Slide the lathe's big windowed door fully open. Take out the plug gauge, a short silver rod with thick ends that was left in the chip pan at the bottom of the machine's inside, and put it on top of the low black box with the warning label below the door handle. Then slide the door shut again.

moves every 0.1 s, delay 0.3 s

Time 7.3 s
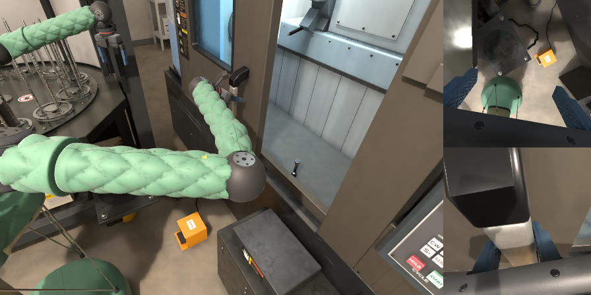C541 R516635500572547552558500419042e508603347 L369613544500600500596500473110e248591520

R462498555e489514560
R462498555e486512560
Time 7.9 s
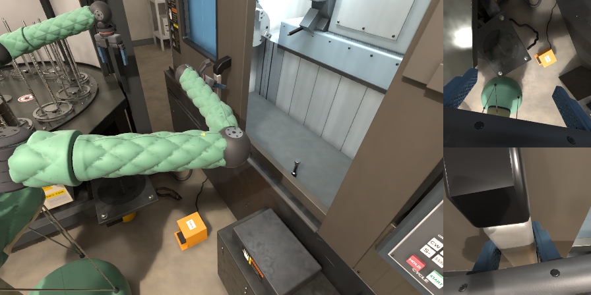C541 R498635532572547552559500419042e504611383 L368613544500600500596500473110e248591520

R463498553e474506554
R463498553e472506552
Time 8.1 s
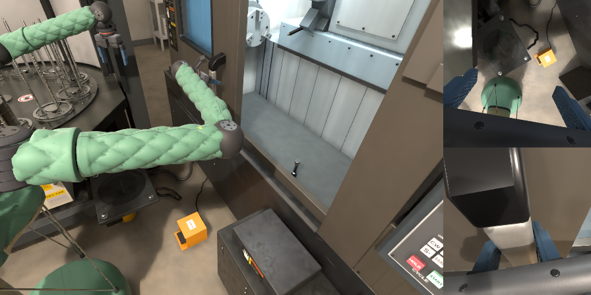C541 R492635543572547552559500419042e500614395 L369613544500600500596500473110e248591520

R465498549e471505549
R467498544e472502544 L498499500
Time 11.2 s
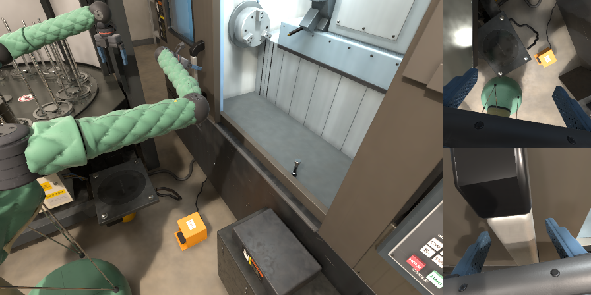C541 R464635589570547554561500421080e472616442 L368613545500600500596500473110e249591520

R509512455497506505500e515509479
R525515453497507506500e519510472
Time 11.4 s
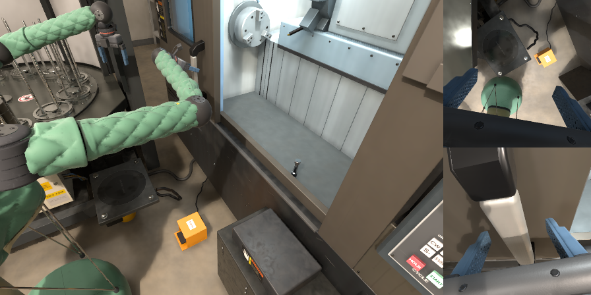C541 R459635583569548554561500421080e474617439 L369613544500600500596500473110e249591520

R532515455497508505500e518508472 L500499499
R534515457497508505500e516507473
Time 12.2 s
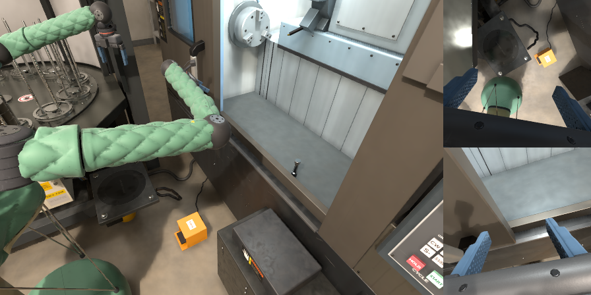C541 R480648547571561536544502410080e491621413 L368613544500600500596500473110e249591520

R539513462498509504500e510501473
R539512463498509504500
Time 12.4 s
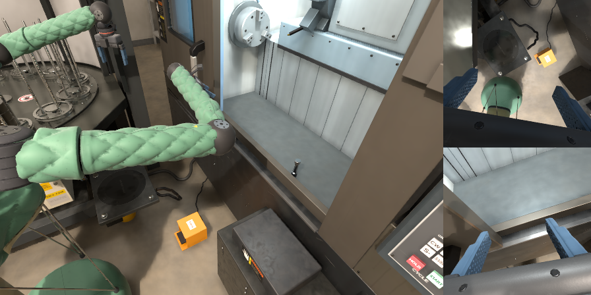C541 R488651538571564530538501408080e495620405 L368613544500600500596500473110e249591520

R540512462498509504500
R540513462498510504500
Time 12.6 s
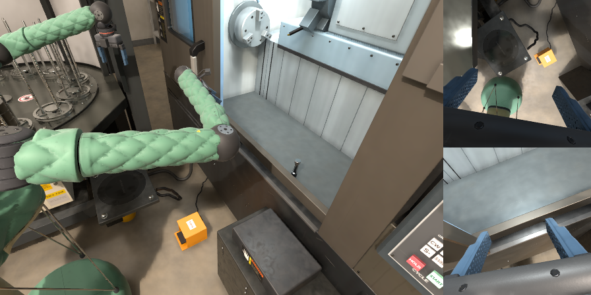C541 R497654530571567524532500405080e498620398 L369613544500600500596500473110e249591520

R540512463499510503500e506499478
R541512463499510503500e505498480
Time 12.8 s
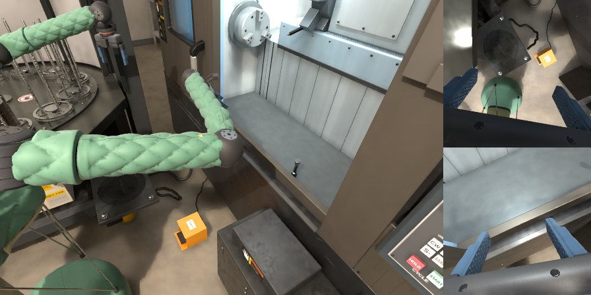C541 R506657522570569518526500403080e500620391 L368613544500600500596500473110e249591520

R540512463499510503500e504499482
R539512464499510503500e503500484
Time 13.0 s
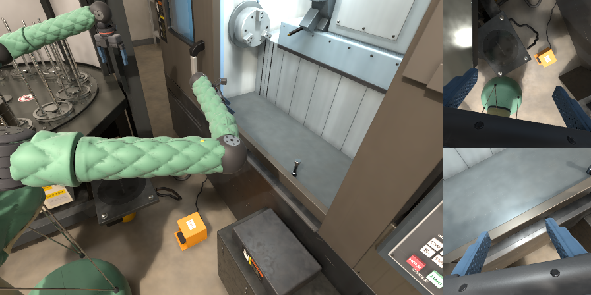C541 R514660514569571512518499402080e502620384 L368613544500600500596500473110e249591520

R540512464499510503500e503499484
R540512464500511503500
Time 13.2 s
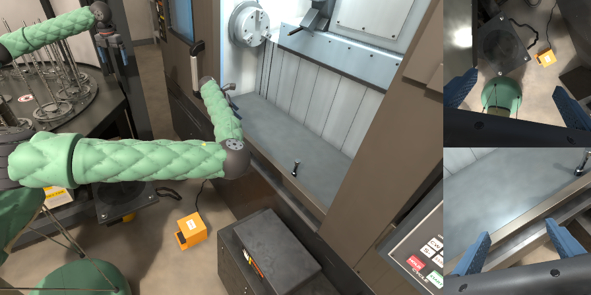C541 R524663506568573507511499401080e504618378 L368613544500600500596500473110e249591520

R541512464500511502500
R540512464500511502500
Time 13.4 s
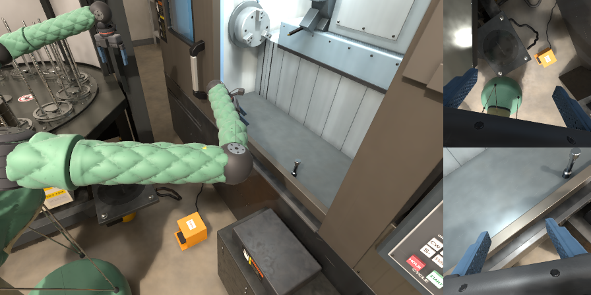C541 R532666498567574501504498400080e505618372 L368613544500600500596500473110e249591520

R541512465500511503500
R540512466501511503500
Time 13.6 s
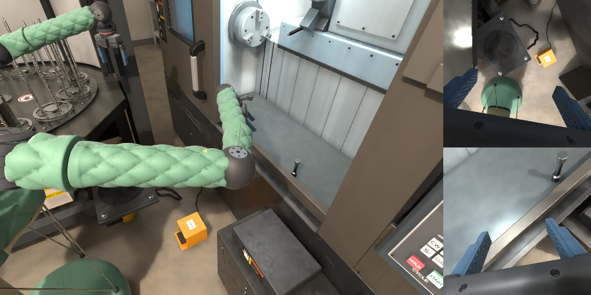C541 R542669490565576496495498400080e506617367 L368613544500600500596500473110e249591520

R540513465501511502500e500501494
R541512465501512502500e500500498
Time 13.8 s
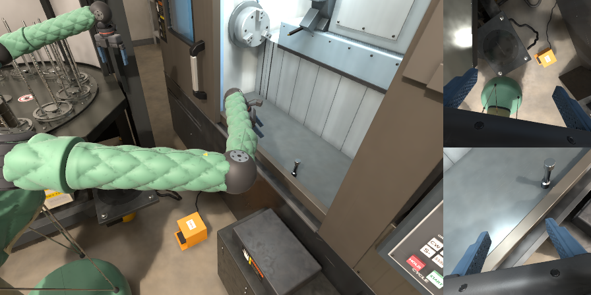C541 R551673482563577490487498401080e506616363 L368613544500600500596500473110e249591520

R540513466501512502500e500501502
R539514467501512502500e499505504
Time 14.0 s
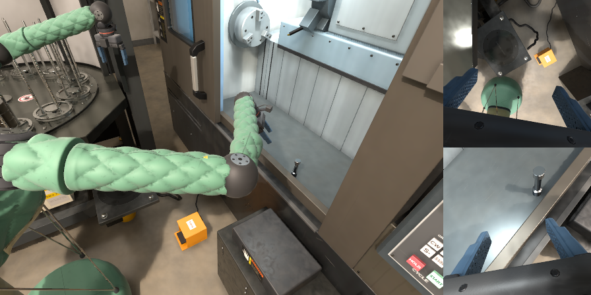C541 R560676475560579486479498402080e507616359 L368613544500600500596500473110e248591520

R536513471502511502500
R526511478502508502500
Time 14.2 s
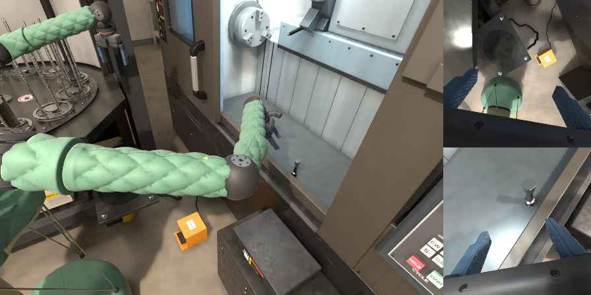C541 R569679468557580481470499405080e507615357 L368613544500600500596500473110e248591520

R516507486501505501500
R506502494
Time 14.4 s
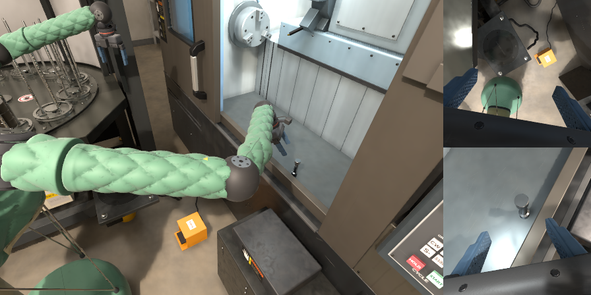C541 R577682461554581477462499408080e507614355 L368613544500600500596500473110e248591520

R500499498
hold
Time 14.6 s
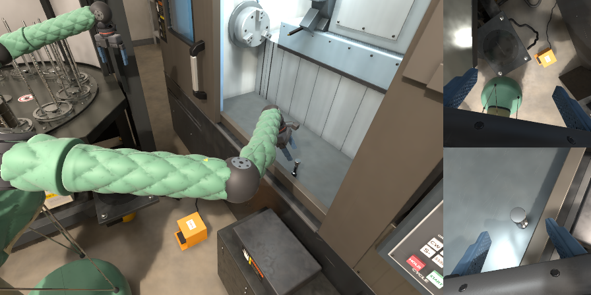C541 R582685457552582475457500410080e507615355 L369613544500600500596500473110e248591520

hold
hold
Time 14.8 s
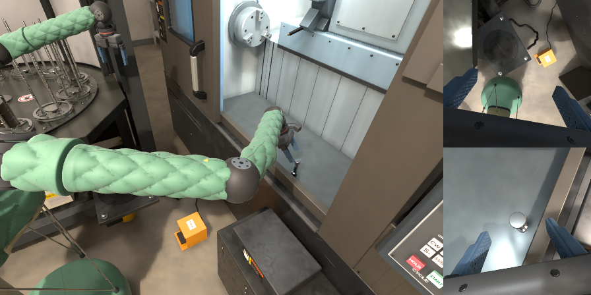C541 R584686456551582474456499410080e507615355 L368613544500600500596500473110e248591520

R499498499
R499497499
R498495499
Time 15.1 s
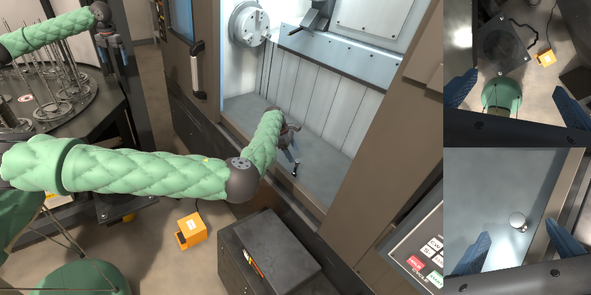C541 R583686456551582474456500410080e507615355 L368613544500600500596500473110e248591520

hold
hold
R499498499
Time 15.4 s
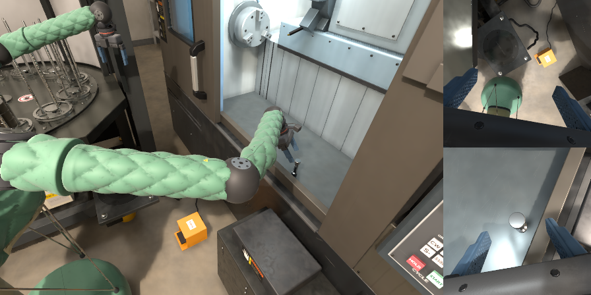C541 R584686456551582474456499410080e507615355 L368613544500600500596500473110e248591520

hold
R500500498
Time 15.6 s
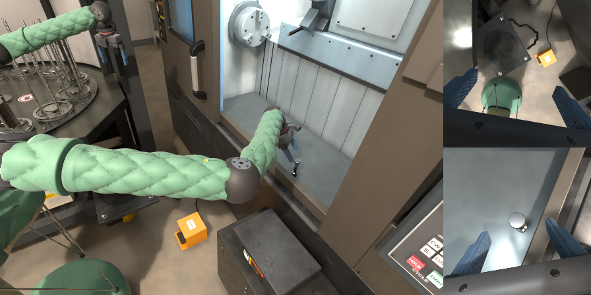C541 R583685456552582474456499410080e507615354 L368613544500600500596500473110e248591520

R502504497
R506509495
R511517493
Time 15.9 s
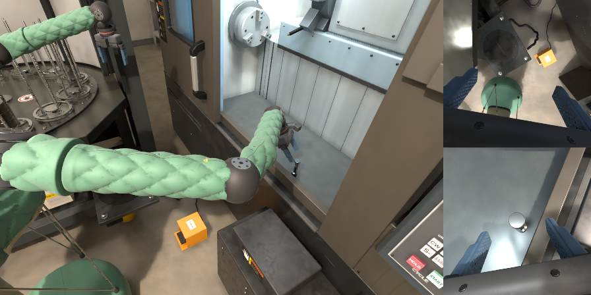C541 R583685456552582474456499410080e507615354 L368613544500600500596500473110e248591520

R514521492501500500478
R513520492
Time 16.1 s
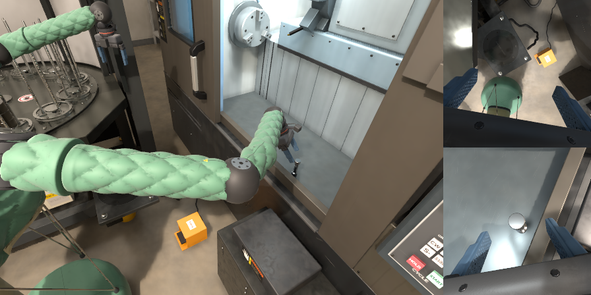C541 R584687456552582474456499410080e507615354 L368613544500600500596500473110e248591520

R510515493
R505509496
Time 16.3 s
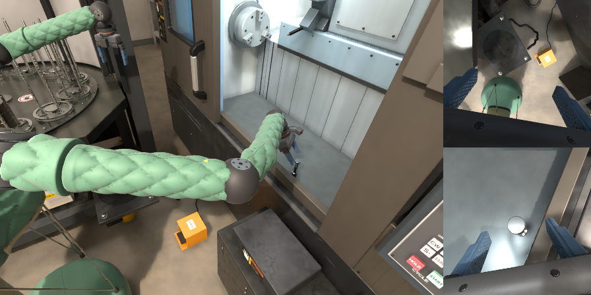C541 R587690454551582474456499410080e507617355 L368613544500600500596500473110e248591520

R502504498500500499460
R500501498500500499460
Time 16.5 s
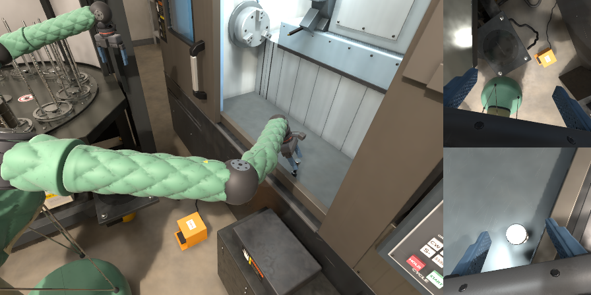C541 R590695453551582475456500410077e506618356 L369613544500600500596500473110e248591520

R500499498500500500463
hold
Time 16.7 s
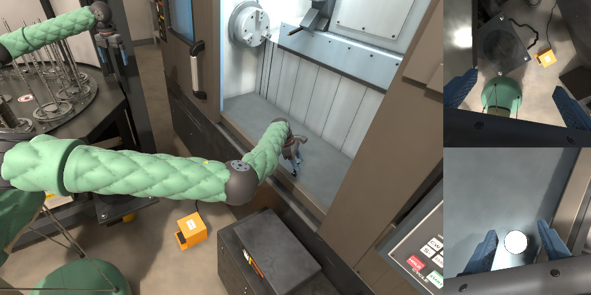C541 R591698452551582475456500410058e506619356 L369613544500600500596500473110e248591520

hold
hold
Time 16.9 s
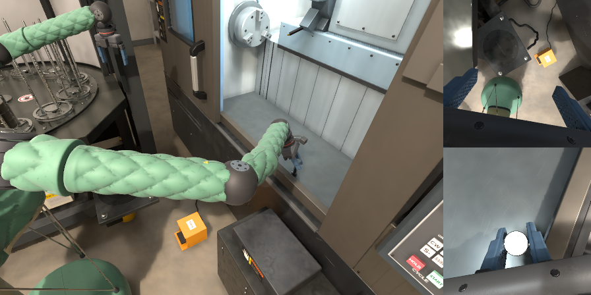C541 R592699452552582475456500410027e506619356 L368613544500600500596500473110e248591520

hold
hold
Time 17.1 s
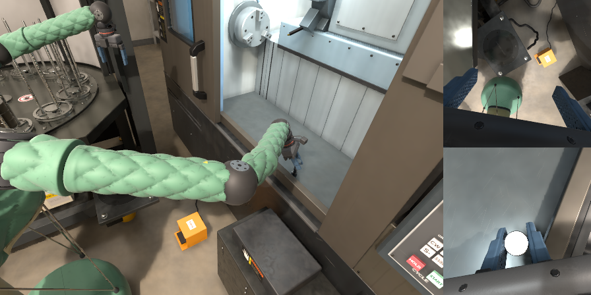C541 R592699452551582475456500410027e506620356 L368613544500600500596500473110e248591520

R499491499
R499482499
R498465498
R494454494
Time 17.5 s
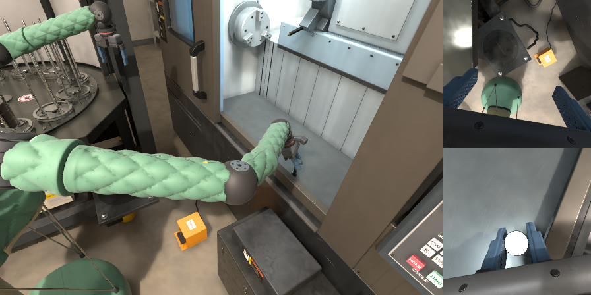C541 R592699452551582475456500410027e506620356 L368613544500600500596500473110e248591520

R486458480
R477471466 L498498499
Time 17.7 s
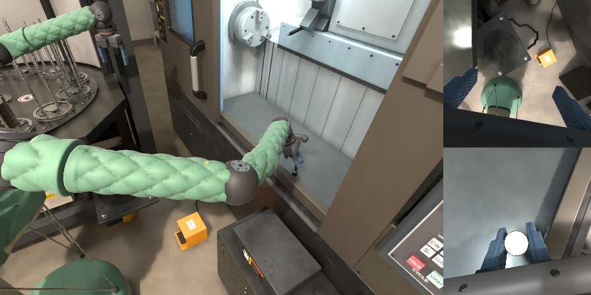C541 R592695451551582475456500410027e506619355 L369613544500600500596500473110e248591520

R473484456
R471495455
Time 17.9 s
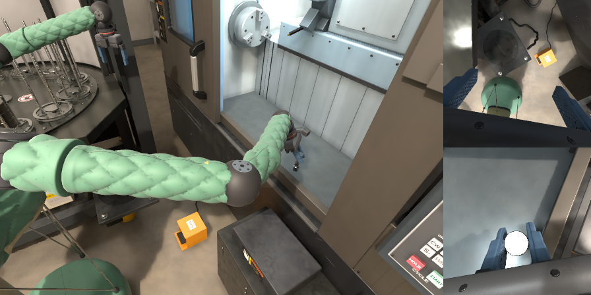C541 R591685450552582475456500410027e507615352 L369613544500600500596500473110e248591520

R471502454
R472508454
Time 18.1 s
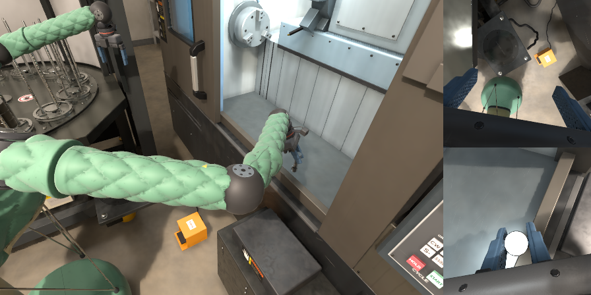C541 R585680441552582475456500410027e507610342 L368613544500600500596500473110e248591520

R473515453
R476521454
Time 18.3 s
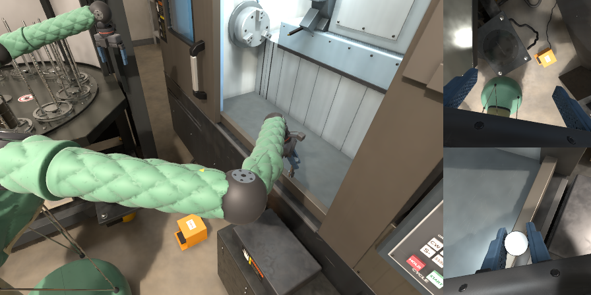C541 R579680432552582475457500410027e507604332 L368613544500600500596500473110e248591520

R480527457
R482532460e497495488
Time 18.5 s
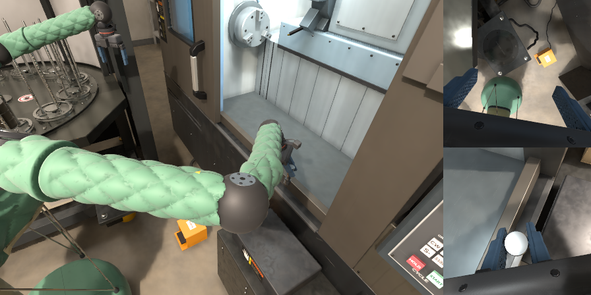C541 R573683422552582475456500410027e506598324 L369613544500600500596500473110e248591520

R483536461
R485535464
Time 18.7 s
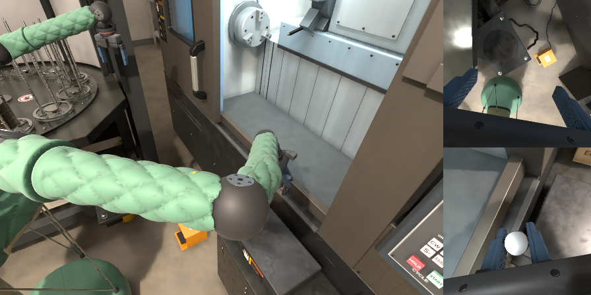C541 R569688413552582475456500410027e504592317 L368613544500600500596500473110e248591520

R486535466
R487535469
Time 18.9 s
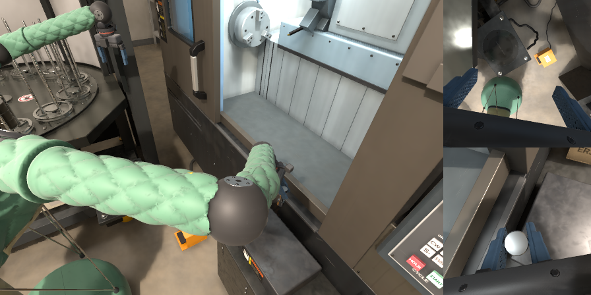C541 R565696404552582475456500410027e503589313 L369613544500600500596500473110e249591520

R491534478
R494533487
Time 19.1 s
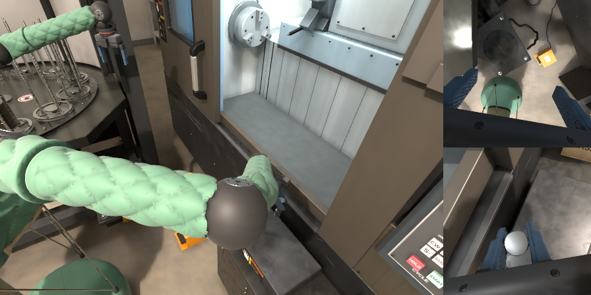C541 R562705397552582475456500410027e502587311 L369613544500600500596500473110e249592520

R496528493
R498518498
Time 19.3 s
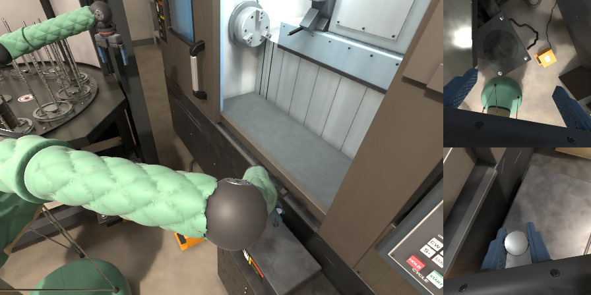C541 R560713391552582475456500410027e502587310 L369613544500600500596500473110e249592520

R499506499
hold
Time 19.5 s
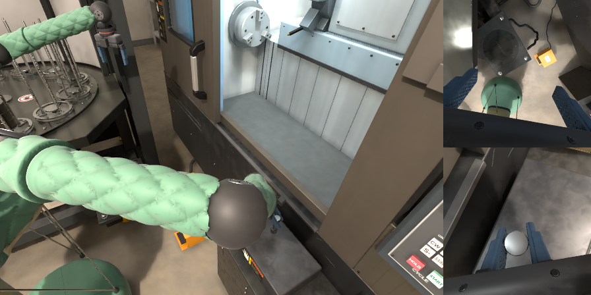C541 R559721388552582475456500410027e502589312 L368613544500600500596500473110e249592520

hold
hold
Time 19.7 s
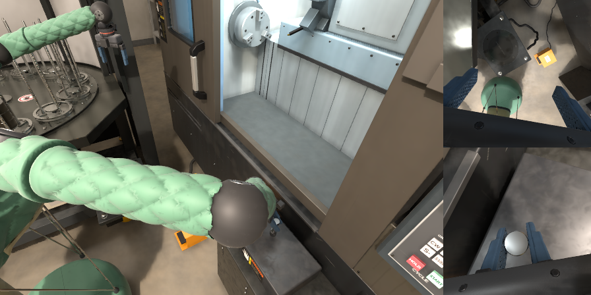C541 R559724388552582475456500410027e503591314 L369613545500600500596500473110e249592520

hold
R499498500
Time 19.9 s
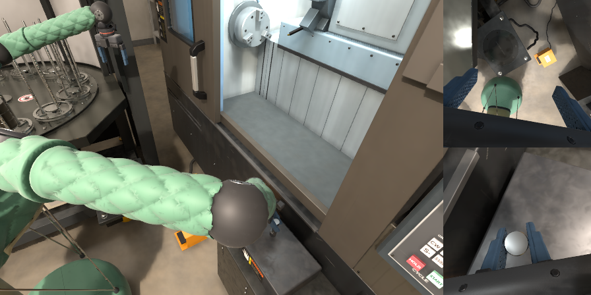C541 R559724388552582475456500410027e503591314 L369613544500600500596500473110e249592520

R499498500
R499498500
hold
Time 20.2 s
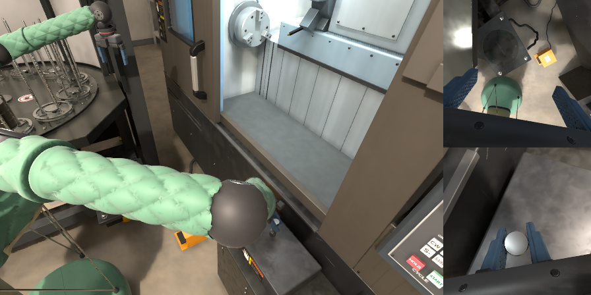C541 R559724388552582475456500410027e503591314 L368613544500600500596500473110e249592520

hold
hold
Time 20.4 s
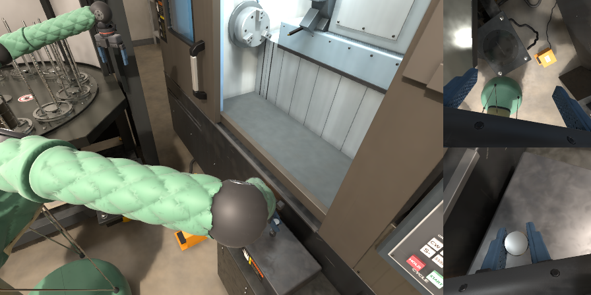C541 R559724388551582475456500410027e503592314 L369613544500600500596500473110e249592520

R498500500
R499502500
R499503500
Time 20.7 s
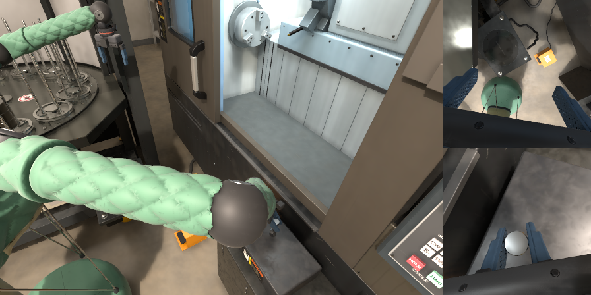C541 R559724388552582475456500410027e503592314 L369613544500600500596500473110e249592520

R499503499
R499503499
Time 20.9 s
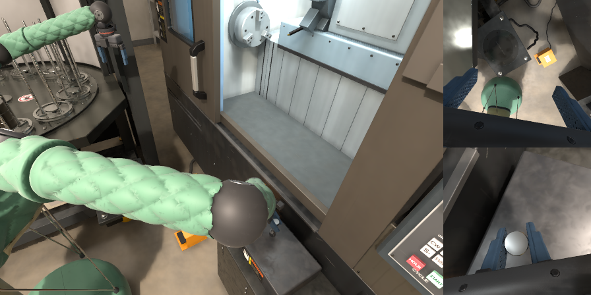C541 R559725389551582475456500410027e503592314 L368613544500600500596500473110e249592520

R499497499
hold
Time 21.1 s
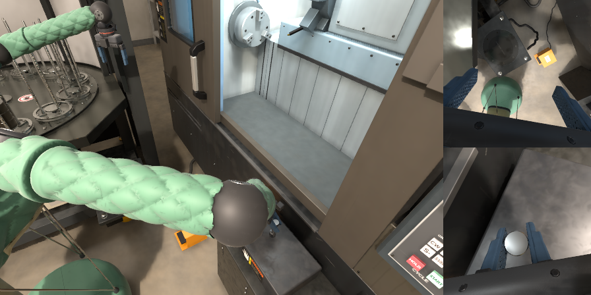C541 R559726389551582475456500410027e503593315 L369613544500600500596500473110e249592520

hold
hold
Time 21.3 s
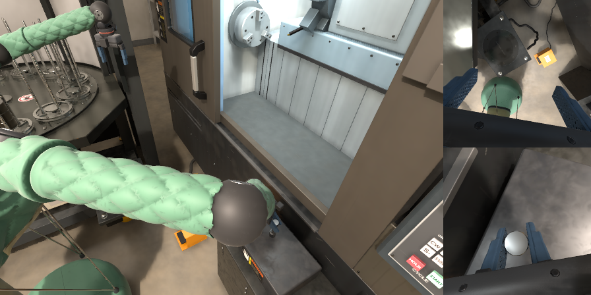C541 R559726389552582475456500410027e504593315 L368613544500600500596500473110e249592520

hold
hold
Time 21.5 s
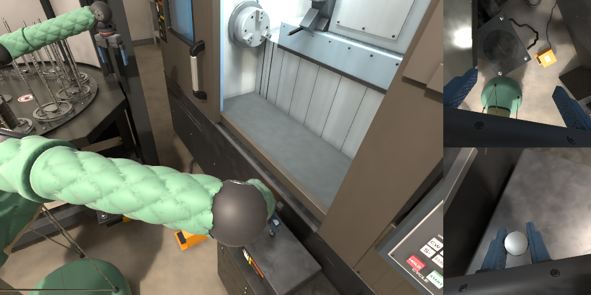C541 R559726389551582475456500410027e503593315 L369613544500600500596500473110e249592520

R499498499500500500540
R499498499500500500540
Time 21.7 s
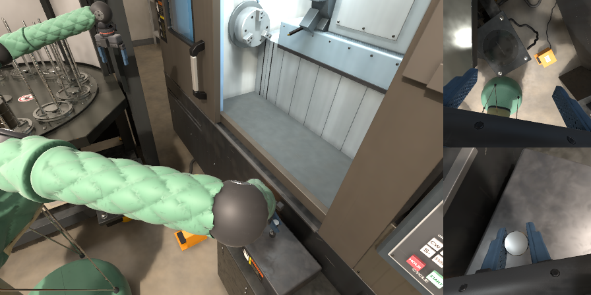C541 R559726389551582475456500410027e503593315 L369613544500600500596500473110e249592520

R499498499500500500540
R499498499500500500540
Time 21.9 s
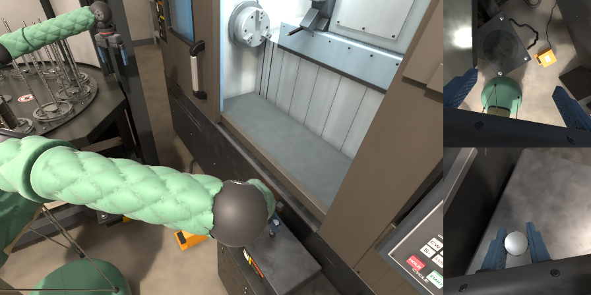C541 R559726389551582475456500410027e503593315 L369613544500600500596500473110e249592520

hold
hold
